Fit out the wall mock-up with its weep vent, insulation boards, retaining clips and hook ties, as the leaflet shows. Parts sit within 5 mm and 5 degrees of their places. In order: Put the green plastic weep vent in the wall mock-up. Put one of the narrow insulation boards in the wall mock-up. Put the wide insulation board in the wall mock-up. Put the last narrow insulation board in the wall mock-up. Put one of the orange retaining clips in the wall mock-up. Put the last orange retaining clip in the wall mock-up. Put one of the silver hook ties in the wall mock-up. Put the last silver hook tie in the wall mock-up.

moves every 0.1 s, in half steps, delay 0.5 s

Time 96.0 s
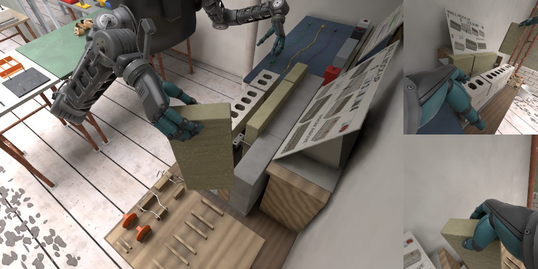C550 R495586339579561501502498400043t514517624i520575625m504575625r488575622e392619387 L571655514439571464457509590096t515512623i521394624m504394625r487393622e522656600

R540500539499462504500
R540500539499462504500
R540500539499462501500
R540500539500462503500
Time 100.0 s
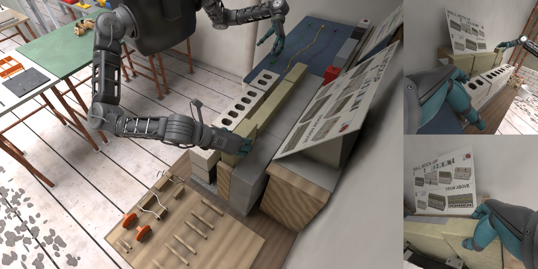C550 R523648369546567558579499439043t515517624i520575625m504575625r487575622e406645397 L571655514439571464457509590096t515512623i521394624m504394625r487393622e522656600

hold
R500502500
R499508499
R500512500
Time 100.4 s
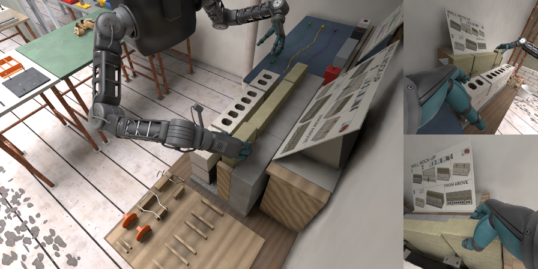C550 R523650369546567558579499439043t515517624i520575625m504575625r487575622e406645397 L571655514439571464457509590096t515512623i521394624m504394625r487393622e522656600

R500512500
R500512500
R500510500
R501510499
R501510499
R500510500
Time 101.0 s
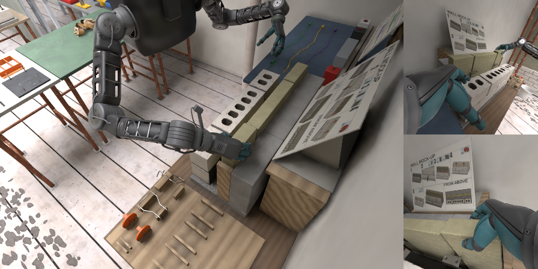C550 R523653369546567558579499439043t515517624i520575625m504575625r487575622e406646398 L571655514439571464457509590096t515512623i521394624m504394625r487393622e522656600

R500510500
R500508500
R500508500
R500500500
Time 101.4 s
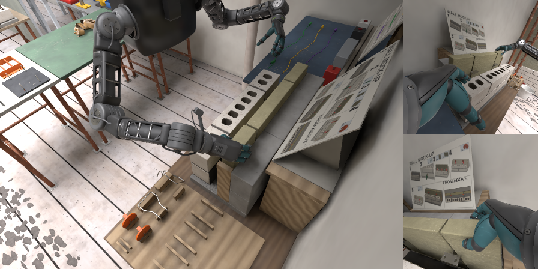C550 R523655368546567558579499439043t515517624i520575625m504575625r487575622e406646398 L571655514439571464457509590096t515512623i521394624m504394625r487393622e522656600

R500500503500500500500
hold
Ri500474492m500487497r500493498
hold
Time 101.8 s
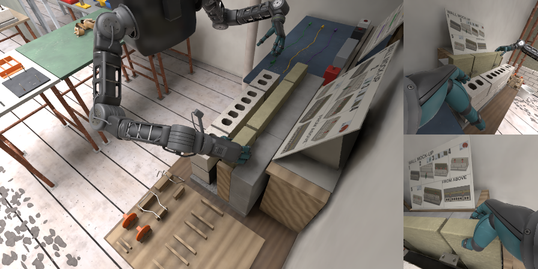C550 R523656368546567558579499438043t516517624i520575625m504575625r487575622e406647399 L571655514439571464457509590096t515512623i521394624m504394625r487393622e522656600

R500500500
Rt502542486i500476494m501488497r501494499
Rt500520496i500489498m500495499r500497500
Rt500499500i500501500m500501500r500501500
Rt500498500i500503500m500503500r500502500
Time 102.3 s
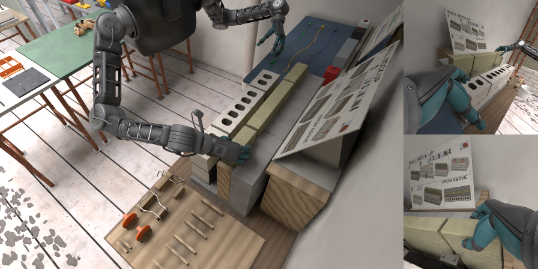C550 R523656368546567558579499438043t515517624i521575625m503575625r486575621e406647399 L571655514439571464457509590096t515512623i521394624m504394625r487393622e522656600

Rt500496500i500504500m500504500r500505500
Rt500488499i500512500m500513500r500513500
Rt500490500i500511500m500510500r500510500
Rt500495500i500505500m501505500r501505500
Rt500501501
R494492494t500503500
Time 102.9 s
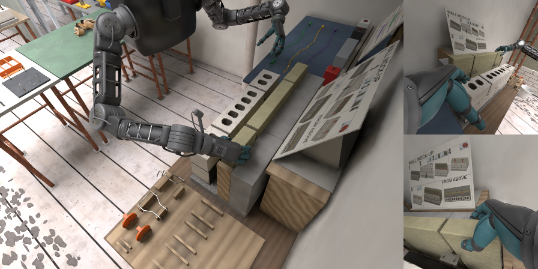C550 R523656368546567558579499438048t516514624i521577625m503577625r487577622e406647399 L571655514439571464457509590096t515512623i521394624m504394625r487393622e522656600

R487482485
R477468472
R470456462
R471460464
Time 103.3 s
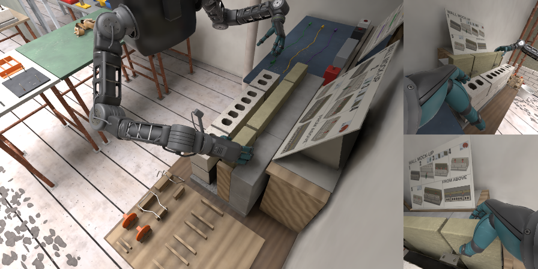C550 R523656368546567558579499438068t515505624i521588626m504588626r487587622e406647399 L571655514439571464457509590096t515512623i521394624m504394625r487393622e522656600

R481472473
R491486489
hold
R499500499
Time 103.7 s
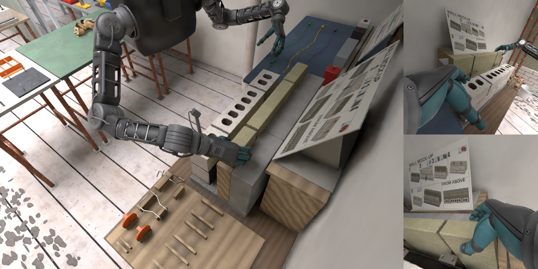C550 R521652366546567558579499438064t515507624i521587626m504587626r487587622e405645397 L571655514439571464457509590096t515512623i521394624m504394625r487393622e522656600

hold
hold
Rt500499500i500501500m500497499
Rt499494501i498507501m500483493r500490498
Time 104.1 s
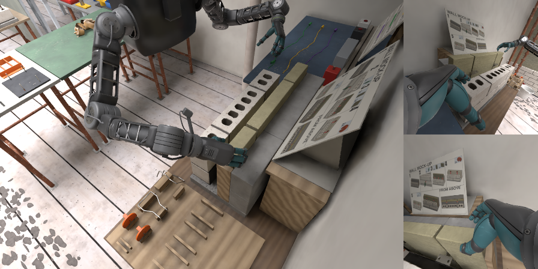C550 R516646360546567558579499438064t515507624i521587626m504587626r487587622e404642395 L571655514439571464457509590096t515512623i521394624m504394625r487393622e522656600

Rt499487501i496514500m501466478r501471487
Rt500484499i495515498m502463463r502457464
Rt500487497i496510497m501476462r502466452
Rt501493498
Rt500497499m501497490r501497483
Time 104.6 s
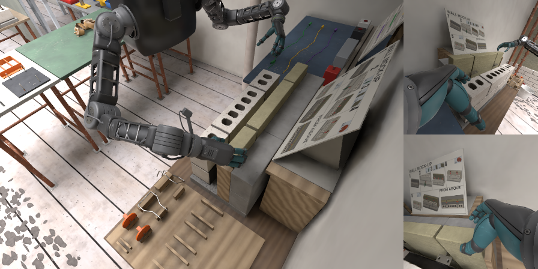C550 R516646360546567558579499438064t515507624i521587626m504585625r487587622e404642395 L571655514439571464457509590096t515512623i521394624m504394625r487393622e522656600

Rm501499494r501499494
Rm500500495r500501495
Rm500501497
Rt500504501i500499500
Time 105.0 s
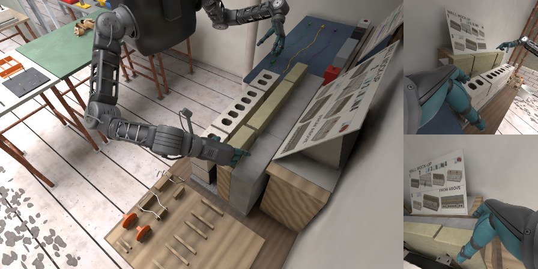C550 R516646360546567558579499438068t515490623i516602625m506544583r490540578e404642395 L571655514439571464457509590096t515512623i521394624m504394625r487393622e522656600

R486500497496496499500t500517501i500489500
R466500495487490499500t500516501
R436498491474482498500t500512500i500493499
R412498487466476495500t500512500i500491499
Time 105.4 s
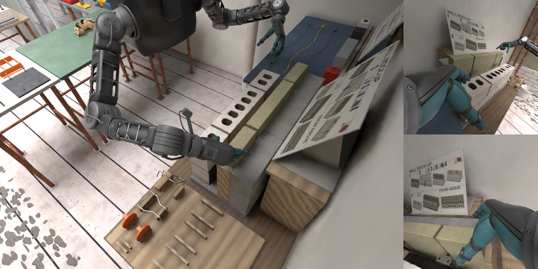C550 R516646360546567558579499438069t515488623i515601625m506543575r490540567e404642395 L571655514439571464457509590096t515512623i521394624m504394625r487393622e522656600

R399500483460472495500t500514500i500488500
R395502485460470495500t500513500i500488500
R399504486460470495500t500510500i500489500
R399510486460470495500t500505499m500500499
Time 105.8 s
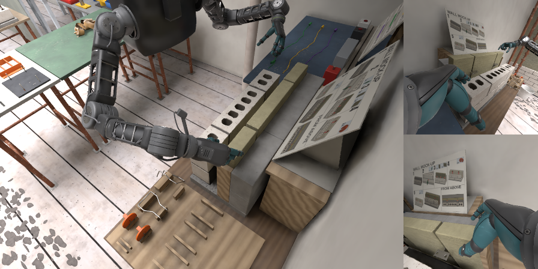C550 R509646359543572555583492445047t515504624i515590625m506544575r490541566e399642396 L571655514439571464457509590096t515512623i521394624m504394625r487393622e522656600

R402518489460470495500t500497500i500499500m500500499
R402526489462472496500t500502499i500495499
R406532490462472496500t501519496i502480495m500500498r500500498
R409536490462472496500t500501500i500499500m500500501r500499500
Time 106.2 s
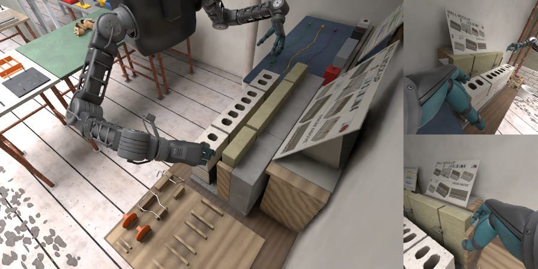C550 R490646355537583542590477464027t515518624i515577625m506544574r490541566e387640397 L571655514439571464457509590096t515512623i521394624m504394625r487393622e522656600

R412544490462472496500t500497501r500500501
R414552492465474496500
R415560493465474496500
R416566494465474496500
